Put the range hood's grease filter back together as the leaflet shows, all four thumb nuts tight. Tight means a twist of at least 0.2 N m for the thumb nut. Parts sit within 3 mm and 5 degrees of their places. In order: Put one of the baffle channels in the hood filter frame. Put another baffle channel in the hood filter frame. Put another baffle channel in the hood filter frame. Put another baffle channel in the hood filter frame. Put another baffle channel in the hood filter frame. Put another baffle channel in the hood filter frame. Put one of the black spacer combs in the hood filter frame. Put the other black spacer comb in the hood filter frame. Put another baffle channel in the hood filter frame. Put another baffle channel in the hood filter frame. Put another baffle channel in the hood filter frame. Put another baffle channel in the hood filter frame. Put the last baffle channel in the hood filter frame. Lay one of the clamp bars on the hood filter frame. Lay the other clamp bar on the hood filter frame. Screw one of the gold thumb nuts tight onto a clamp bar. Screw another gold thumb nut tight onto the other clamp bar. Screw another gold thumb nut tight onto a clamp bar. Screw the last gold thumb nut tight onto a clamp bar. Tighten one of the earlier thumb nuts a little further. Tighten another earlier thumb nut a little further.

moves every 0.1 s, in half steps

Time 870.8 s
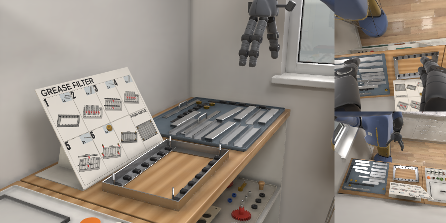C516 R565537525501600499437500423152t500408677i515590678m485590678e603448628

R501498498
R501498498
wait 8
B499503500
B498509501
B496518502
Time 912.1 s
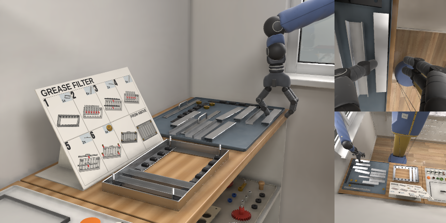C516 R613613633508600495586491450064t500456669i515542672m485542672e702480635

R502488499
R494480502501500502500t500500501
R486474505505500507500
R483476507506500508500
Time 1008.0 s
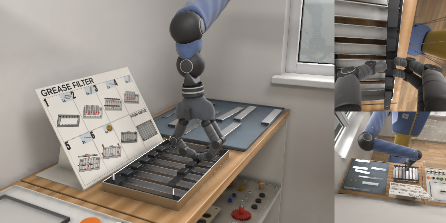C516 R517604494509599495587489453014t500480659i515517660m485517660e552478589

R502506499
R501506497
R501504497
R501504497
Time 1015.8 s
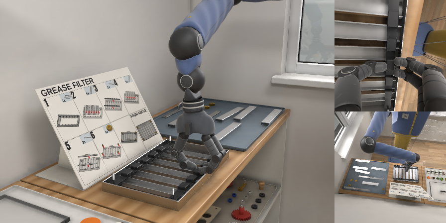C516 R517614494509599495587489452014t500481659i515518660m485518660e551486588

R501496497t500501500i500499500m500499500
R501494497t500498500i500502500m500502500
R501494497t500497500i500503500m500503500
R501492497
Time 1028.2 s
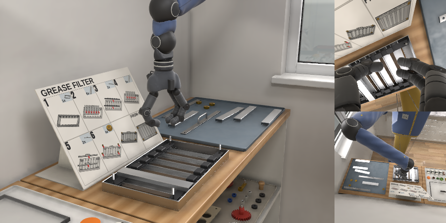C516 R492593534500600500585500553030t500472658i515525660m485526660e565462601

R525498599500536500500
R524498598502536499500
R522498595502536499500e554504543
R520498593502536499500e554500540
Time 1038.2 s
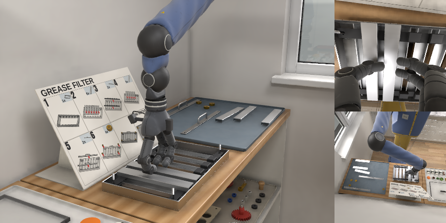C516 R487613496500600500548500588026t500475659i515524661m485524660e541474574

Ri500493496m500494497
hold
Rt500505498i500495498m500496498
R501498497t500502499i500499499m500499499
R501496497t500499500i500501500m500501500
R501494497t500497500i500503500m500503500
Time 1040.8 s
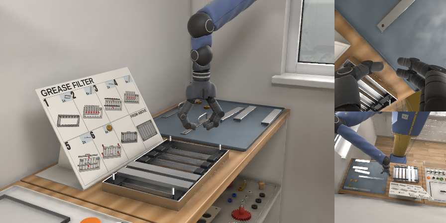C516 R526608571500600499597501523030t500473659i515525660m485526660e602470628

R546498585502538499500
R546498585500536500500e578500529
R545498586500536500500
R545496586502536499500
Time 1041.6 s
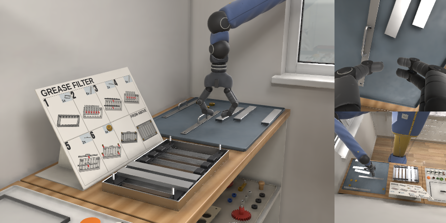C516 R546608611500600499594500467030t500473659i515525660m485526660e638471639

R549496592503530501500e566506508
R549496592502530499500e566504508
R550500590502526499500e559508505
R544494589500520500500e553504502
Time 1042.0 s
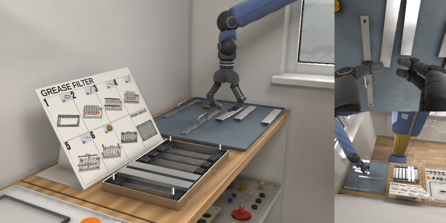C516 R557608632500600500585500447030t500473659i515525660m485526660e653471640

R545498586500516500500e550506502
R540496575
R534496559
R523498540
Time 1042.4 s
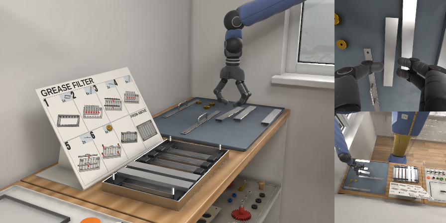C516 R566608649500600499581500441030t500473659i515525660m485526660e663472641

R514496527
R507496510
R503496501
hold
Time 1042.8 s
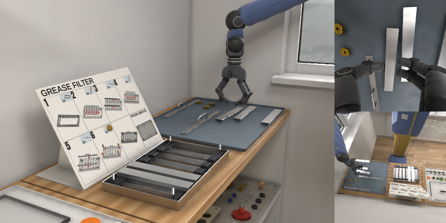C516 R568608653500600499581500441030t500473659i515525660m485526660e665472641

hold
R499512496t500498500i500502500m500502500
R501528494
R501534494
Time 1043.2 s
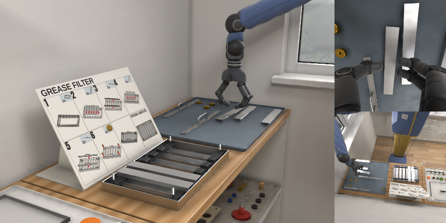C516 R568612653500600499581500441033t500472659i515527661m485527660e664474641

R501530497
R502524496e488510501
R501516497
hold
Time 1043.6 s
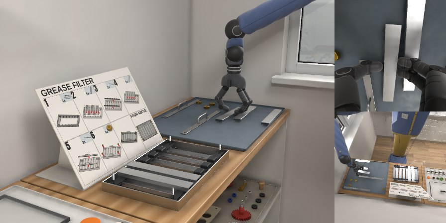C516 R568617653500600499581500441033t500471659i515526660m485527660e661476641

R502500496
hold
Ri500502501
Rt500505500i500497501m500496500
Rt500508500i500494501m500492500
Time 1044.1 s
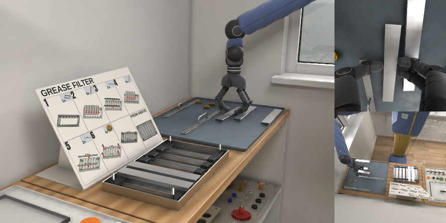C516 R568617653500600499581500441029t500474659i515525660m485526660e661476641

R501498497t500503499i500499500m500498499
Rt500502498i500499499m500499499
hold
Rt500503499i500498500m500499500
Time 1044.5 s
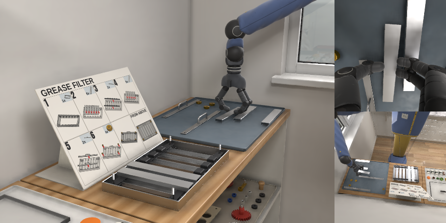C516 R568617653500600499581500441027t500475658i515524659m485524660e661476641

R501492497i500498500
R501472497
R499448491t500503499i500497499m500498499
R486432466502492499500i500496499m500497499
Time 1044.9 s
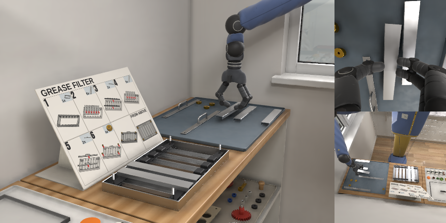C516 R567610651500600500581500442026t500475659i515524660m485524660e663474641

R471434440502484499500t500504498
R457450420500478500500t500505498m500496499e464474498
R454472408499474498500i500495498
R450486403499470498500t500506497m500495498
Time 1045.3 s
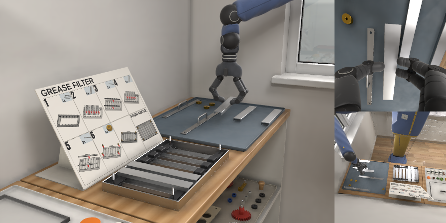C516 R558602634500600501590500457026t500475659i515524660m485524660e657468640

R453494404500468500500t500507497i500494497
R455496403498466501500e435496494
R453496404498466501500t500508496i500493497m500494497e428494491
R451496405500466500500
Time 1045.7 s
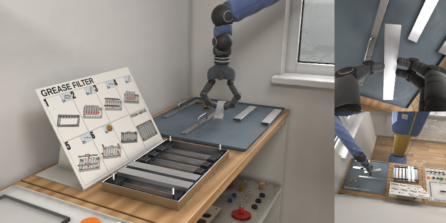C516 R547602613500600501598500482026t500476659i515524660m485524660e643467639

R454498405499464498500
R455496407497462499500
R457496410498464501500e427496482
R459496412500464500500
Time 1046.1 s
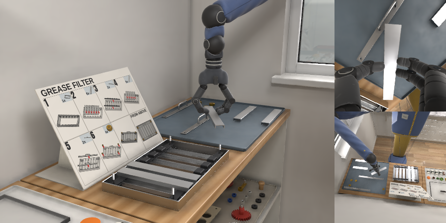C516 R537601593500600500599500510026t500476659i515524660m485524660e626466636

R456496411500464500500
R457498413498464501500
R457496410498462501500e427498472
R457496410500462500500e421496467
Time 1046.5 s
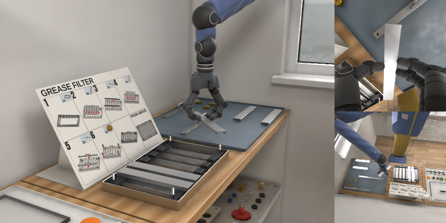C516 R527602574500600500592500538026t500476659i515524660m485524660e608465630

R456496411500464500500e422498464
R455496410498466501500e421500460
R452496407498464501500
R453498404500464500500
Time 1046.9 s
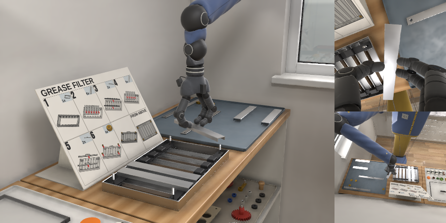C516 R517601554500600500578500562026t500476659i515524660m485524660e589464620

R454498405500466500500
R453496404498466501500
R453496404498468501500e423500439
R453498404501472502500
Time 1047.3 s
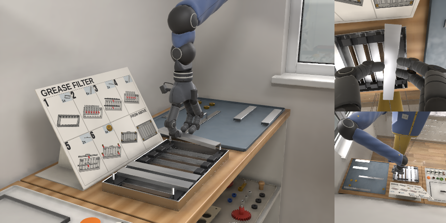C516 R508602536500600500563500578026t500476659i515524660m485524660e571464607

R453498404501474502500
R453500404500478500500
R456504409498484501500
R462512424498492501500
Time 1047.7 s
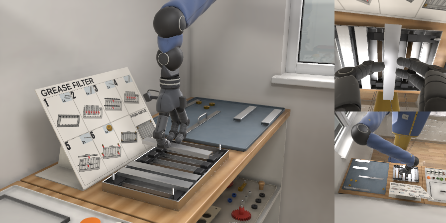C516 R496603513500600500548500588026t500476659i515524660m485524660e555466592

R471518440e458516449
R485522464e475516471
R494520485e489522488
R499512496
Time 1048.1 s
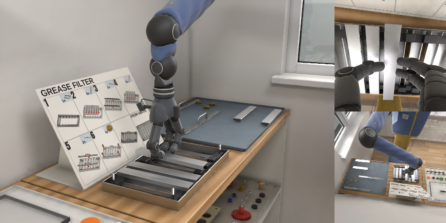C516 R493607507500600500548500588026t500476659i515524660m485524660e549469584

hold
hold
R502498496
hold
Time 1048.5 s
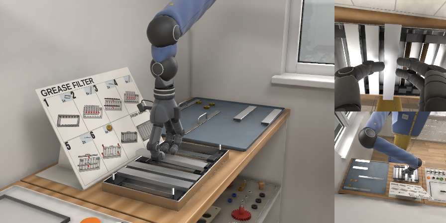C516 R493608507500600500548501588026t500476659i515524660m485524660e549470585

hold
hold
R502500499
hold
hold
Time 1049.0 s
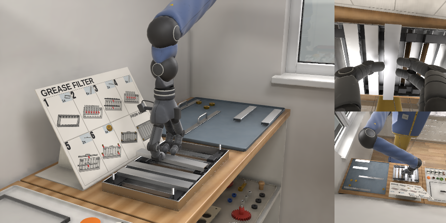C516 R493608507500600499548501588026t500476659i515524660m485524660e549470585

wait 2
R502502496
R502506496
R501508497
R501506497
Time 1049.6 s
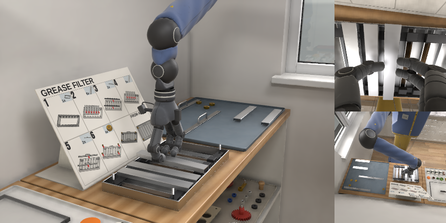C516 R493610507500600499548501588026t500476659i515524660m485524660e548471585

R501508497
R501508497
R501508497
R501508497
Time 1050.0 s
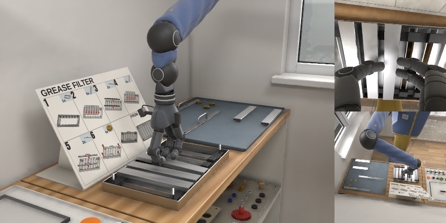C516 R493612507500600499548501588026t500476659i515524660m485524660e548473584

R501508497
R501506497
hold
R501498497
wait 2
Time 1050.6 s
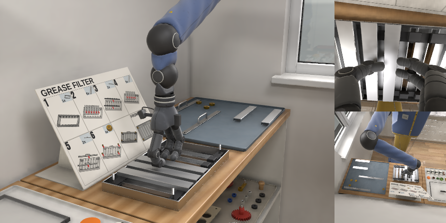C516 R493613507500600499548501588026t500476659i515524660m485524660e548474584

Ri500492496m500494498
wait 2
Rt500504498i500496498m500497499
R502496499t500501500i500499500m500499500
R502494499t500499500i500501500m500501500
R501494497t500498500i500502500m500502500
R501492497
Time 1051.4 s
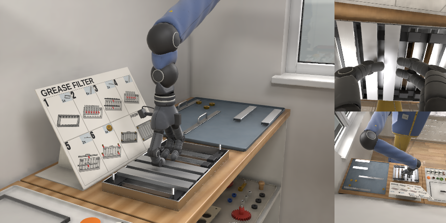C516 R493613507500600499548501588027t500475659i515525660m485525660e548473584

R502488499t500498500m500501500
R509480513
R520476530
R536480555500506500500
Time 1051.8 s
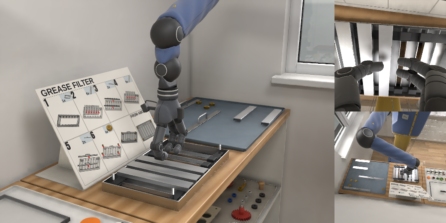C516 R496609512500600500548501588030t500473659i515526660m485526660e551471588

R550488575502514499500
R555494583500520500500
R555496586500524500500e569494569
R555498586502526499500
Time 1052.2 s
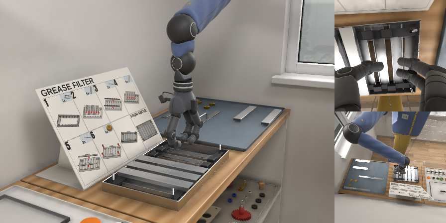C516 R508608532499600500562501579030t500473659i515526660m485526660e566469603

R552496583502528499500
R555498583499530498500
R555498586500534500500
R555498586502534499500
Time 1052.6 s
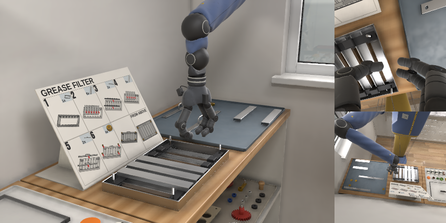C516 R520608551499600500579501561030t500473659i515526660m485526660e584469618

R554498585502534499500e587500552
R554498585500536500500e588498546
R552496583500536500500
R551496581502534499500
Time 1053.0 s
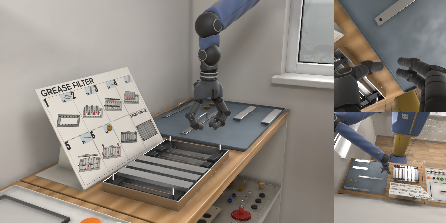C516 R532608570499600500593501538030t500473659i515526660m485526660e604469628

R554500582501536497500
R552498583500536500500e589506531
R552498583500536500500e590500528
R554496582502536499500
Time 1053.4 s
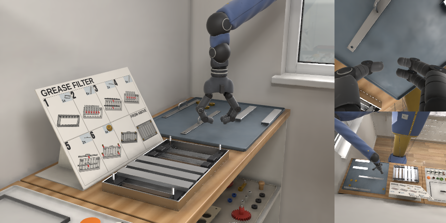C516 R544608589500600499599500511030t500473659i515526660m485526660e624469635

R554496585502536499500
R554498585502536499500
R555496586500534500500e587506513
R554496585500532500500e582502509
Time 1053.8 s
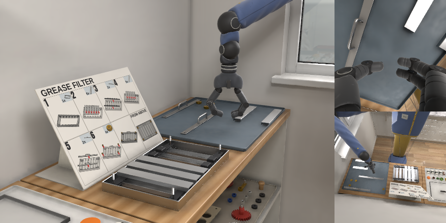C516 R554608606500600499599500487030t500473659i515526660m485526660e644470639

R554496585502532499500e575506506
R555498586502532499500e577508505
R555498586503530501500e574506502
R556498585502526499500e566508501
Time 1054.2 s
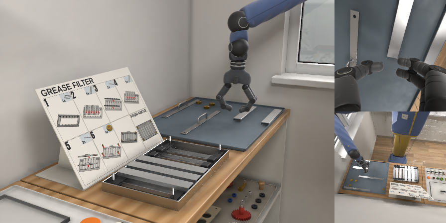C516 R566608626500600500593500464030t500473659i515526660m485526660e661471641

R554496585502524499500e562510498
R551496584501520502500e561506497
R550498580500514500500
R542494568502508499500e547520497
